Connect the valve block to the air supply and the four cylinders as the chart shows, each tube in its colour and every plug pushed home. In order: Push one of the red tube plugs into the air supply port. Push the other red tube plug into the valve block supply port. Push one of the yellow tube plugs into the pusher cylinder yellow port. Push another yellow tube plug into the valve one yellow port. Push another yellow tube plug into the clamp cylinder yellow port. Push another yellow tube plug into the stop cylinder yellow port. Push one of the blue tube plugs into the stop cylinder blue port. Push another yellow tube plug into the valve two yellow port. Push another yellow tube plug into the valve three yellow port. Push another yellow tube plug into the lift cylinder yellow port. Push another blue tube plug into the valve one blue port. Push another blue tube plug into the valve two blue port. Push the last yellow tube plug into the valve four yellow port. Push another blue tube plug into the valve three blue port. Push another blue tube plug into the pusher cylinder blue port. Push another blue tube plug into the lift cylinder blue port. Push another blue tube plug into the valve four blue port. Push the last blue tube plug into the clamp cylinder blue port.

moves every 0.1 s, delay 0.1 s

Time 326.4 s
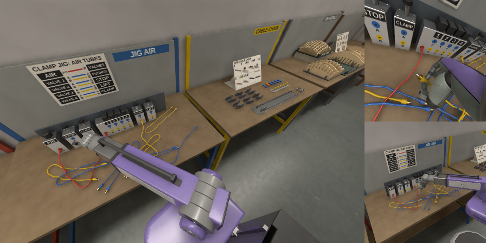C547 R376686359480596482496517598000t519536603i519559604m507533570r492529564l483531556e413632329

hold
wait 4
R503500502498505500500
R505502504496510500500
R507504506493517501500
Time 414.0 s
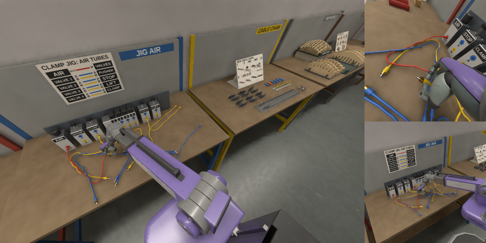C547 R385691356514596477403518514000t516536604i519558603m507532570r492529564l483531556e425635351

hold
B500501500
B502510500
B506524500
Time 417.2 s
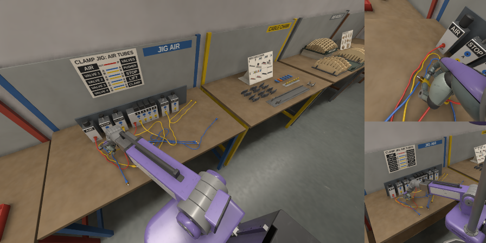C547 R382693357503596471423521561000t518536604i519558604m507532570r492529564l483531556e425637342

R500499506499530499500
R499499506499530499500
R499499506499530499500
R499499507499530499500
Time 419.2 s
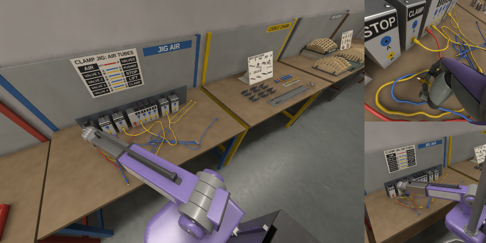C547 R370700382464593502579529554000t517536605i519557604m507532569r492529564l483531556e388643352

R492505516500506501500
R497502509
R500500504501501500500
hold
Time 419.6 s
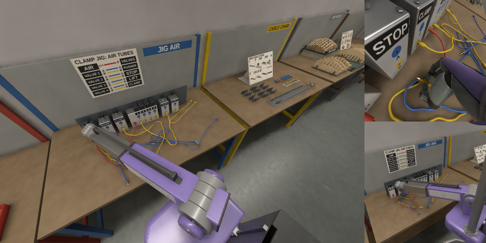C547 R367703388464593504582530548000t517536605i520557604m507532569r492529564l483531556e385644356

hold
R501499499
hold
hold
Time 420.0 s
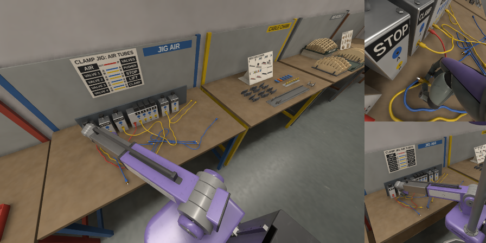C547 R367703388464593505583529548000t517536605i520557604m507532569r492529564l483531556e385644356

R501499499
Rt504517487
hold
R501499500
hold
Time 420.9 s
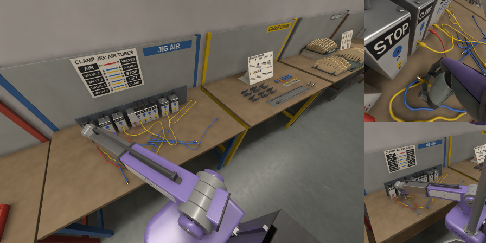C547 R366702389466594503583529547000t518536605i520557604m507532569r492529564l483531556e382643360

R491494522492500496500
R493496519494500497500
R495497514496500498500
R497498508498500499500
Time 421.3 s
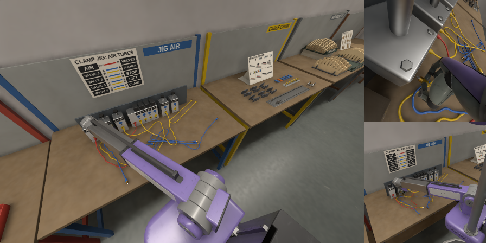C547 R363701396471595493585529544000t519537605i520557604m507532569r492529564l483531556e376642371

R499498504
R500499502
R501499501
hold
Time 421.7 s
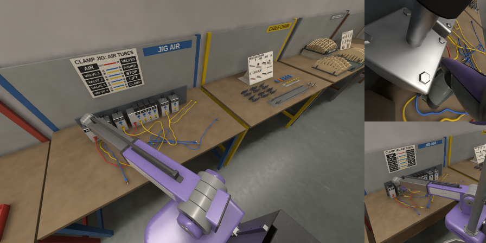C547 R362701398471596492585529543000t519537604i519557604m507532569r492529564l483531556e375642372

hold
hold
hold
R502498500
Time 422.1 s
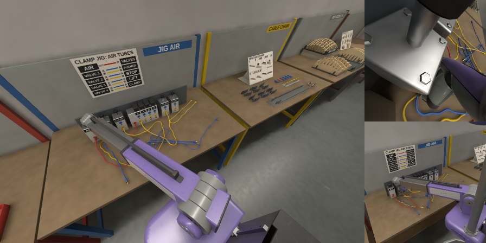C547 R362701398471596492585529543000t519537604i519557604m507532569r492529564l483531556e375642372

hold
hold
hold
hold
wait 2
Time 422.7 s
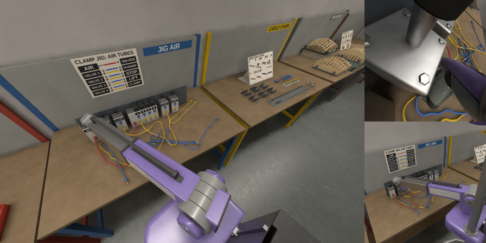C547 R363701398471596492585529543000t519537604i519557604m507532569r492529564l483531556e376642372

R501499501
R500499502
R499499504
R499498504
R499498505
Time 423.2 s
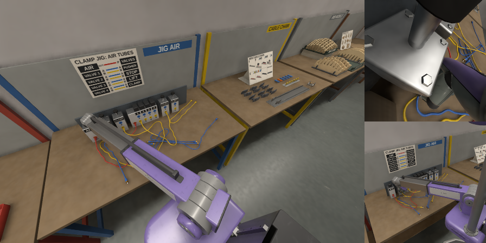C547 R362701399471596492585529543000t519537604i519557604m507532569r492529564l483531556e375642373

R499498505
R500499505
hold
hold
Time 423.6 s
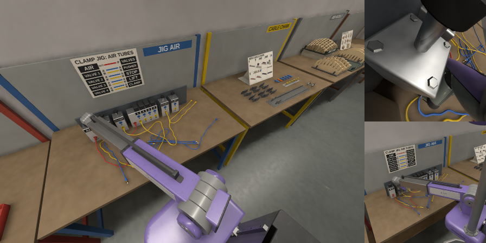C547 R361700400471596492585529544000t518537604i519558604m507532569r492529564l483531556e374642374

hold
R500499503
hold
hold
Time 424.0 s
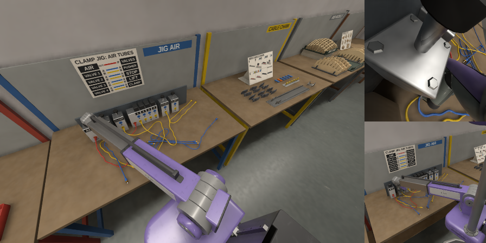C547 R361700400471596492585529544000t518537604i519558604m507532569r492529564l483531556e374642375

hold
hold
hold
hold
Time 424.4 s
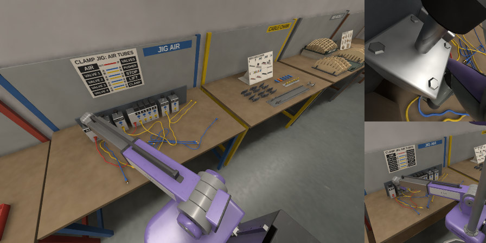C547 R361700400471596492585529544000t517537604i519558604m507532569r492529564l483531556e374642375

hold
R500499504
R500499505499500500500
R500499505497500499500
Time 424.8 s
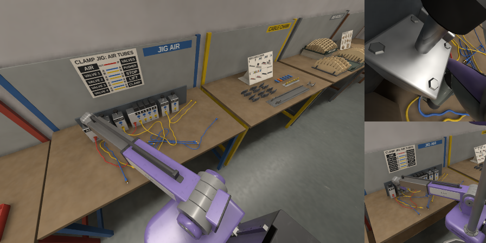C547 R361700401471596492585529544000t517537605i519558604m507532569r492529564l483531556e374641375

R500499505496500498500
R499499504498502498500
R499500504500503500500
R499500504502502501500
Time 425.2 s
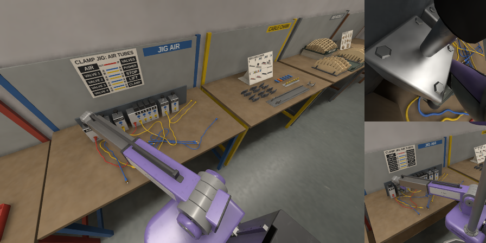C547 R361700401473596490586529541000t517537605i519558604m507532569r492529564l483531556e372641377

R500501505503499502500
R500501505504496502500
R500501505503496502500
R499500504503500502500
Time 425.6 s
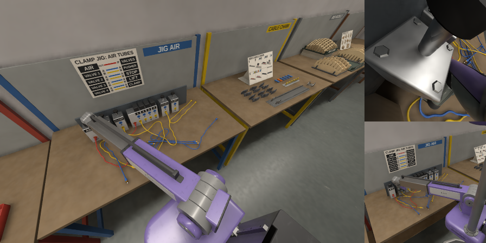C547 R361700402471595493584529545000t517537605i519558604m507532569r492529564l483531556e374642375

R499500504501503501500
R499499504499503500500
R499499505497501499500
R499499504497500499500
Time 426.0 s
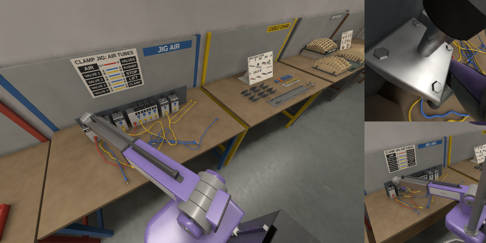C547 R360700402471595494585529543000t517537604i519558604m507532569r492529564l483531556e373642376

hold
hold
R502500500
R504500497
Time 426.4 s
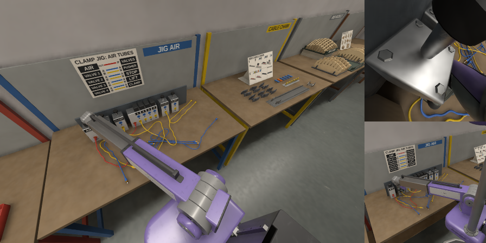C547 R360700402471595492585529543000t517537605i519558604m507532569r492529564l483531556e373641376

hold
R503499498
hold
hold
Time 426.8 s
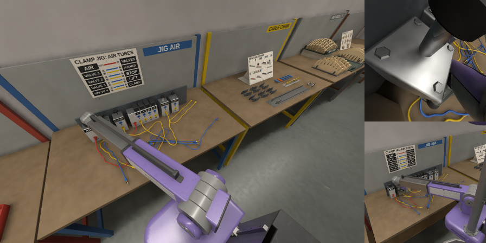C547 R361700401471595492585529543000t519537605i520558604m507532569r492529564l483531556e374641375

R502499500500500500500
hold
hold
hold
R501499500
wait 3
R502499500t501512493i502489493r500500499
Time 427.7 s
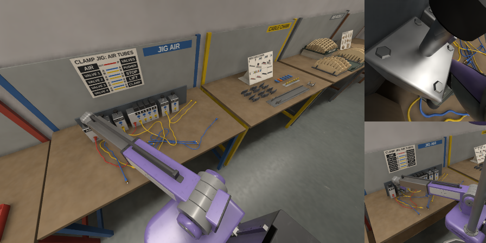C547 R361700401471595492585529543000t519537605i520558604m507532569r492529564l483531556e373641375

R503499499t500504498i500497498l501500500
Rt500499500i500501500r499500500l500500499
R503498498r499500500l500500501
Rt500499500i500502501r500500499l500500501
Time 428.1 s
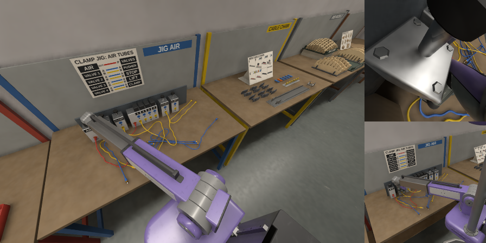C547 R361700401471595492585529543000t519535605i519558604m507532569r491529565l483531556e374641375

Rt500499500r501500500l500500501
Rt500496500i500504501
Rt500494499i499508501m500501506r500500503l500499504
Rt499492500i498510501m499501511l501499507
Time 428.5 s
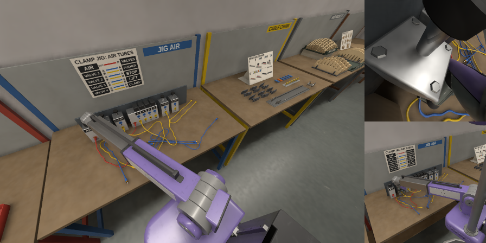C547 R361700401471595492585529543001t519532605i519563605m507532570r492529565l482531557e374641375

R502499500i499507500m499503513r499502509l500500506
Rt499497500i499503500m499503510l500502509
Rm500501503r500501505
Rt500500499m500501503r500501503l500501506
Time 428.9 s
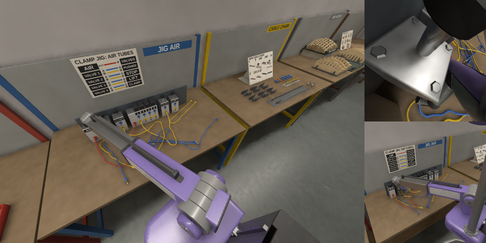C547 R361700401471595492585529543011t518526605i517570605m506535583r492530575l482532566e374641375

Rm500501503r500501503
R501496500l500501502
R502490498l500501502
R504481496m500501501
R511473492500499499500
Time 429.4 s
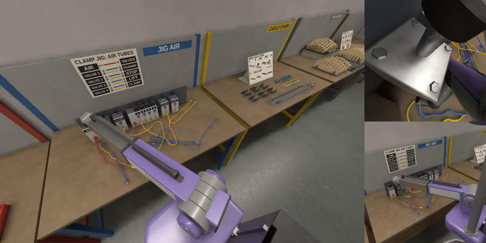C547 R361699400471595492585529543011t518526604i517570605m506536586r492531578l482532570e375639374

R520469490500496499500
R534473491501492498500
R545479496502487498500
R551485501502484497500
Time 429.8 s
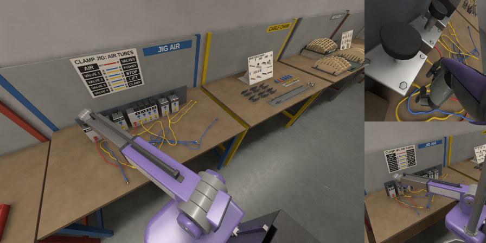C547 R370688397473596491583527549012t518526604i517570605m506536586r492532578l482532570e385631370

R553488504502483496500
R554491505503483496500
R554495505503483496500
R554502505503483497500
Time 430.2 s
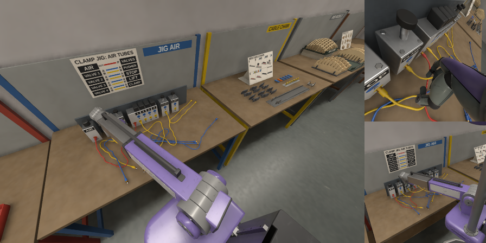C547 R389685399480597489571522567012t518526604i517570605m506536586r492532578l482532570e404628367

R553508505503484497500
R548512504503486498500
R540512503503488498500
R531509503503491498500
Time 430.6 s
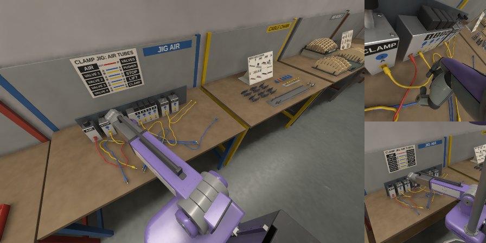C547 R408688401485598489557518580012t518526604i517570605m506536586r492532578l482532570e423632364

R523506502502494499500
R513503501501497500500
hold
hold
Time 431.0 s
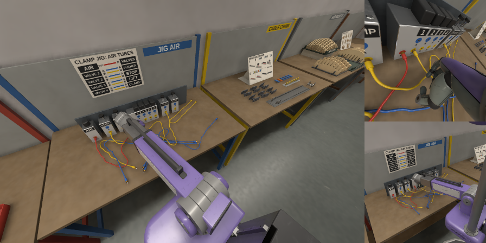C547 R419688405487599490551515585012t518526604i517570605m506536586r492532578l482532570e432632366

hold
B497502500
B490509500
B479518500
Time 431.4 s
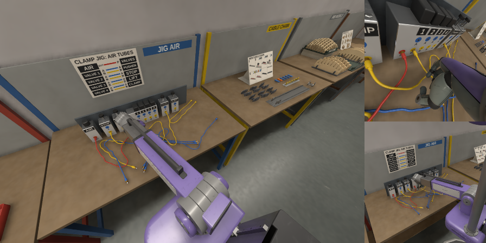C547 R419688403487599490551516585012t518526604i517570605m506536586r492532578l482532570e432632364

B469526500
B460533500
B455538500
B451541500
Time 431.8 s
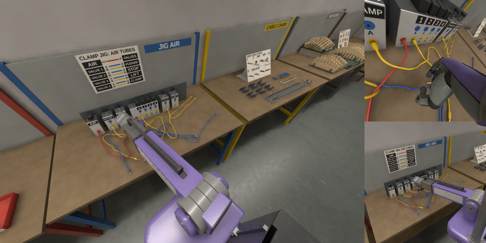C548 R417692393487599490550515585012t518526604i517570605m506536586r492532578l482532570e430636354

B451540499
B453539499
B458535500
B466529500
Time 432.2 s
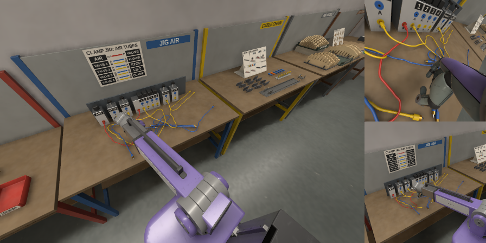C547 R418690394487599490551515585012t518526604i517570605m506536586r492532578l482532570e431634356

B475521500
B486512500
hold
hold
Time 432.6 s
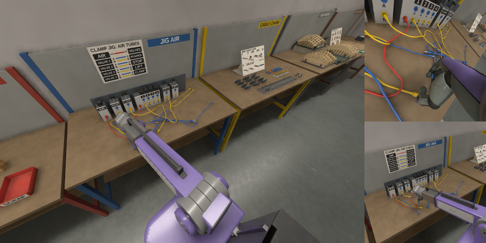C546 R417686408487599491552515584012t518526604i517570605m506536586r492532578l482532570e429630369

R500500501
hold
hold
hold
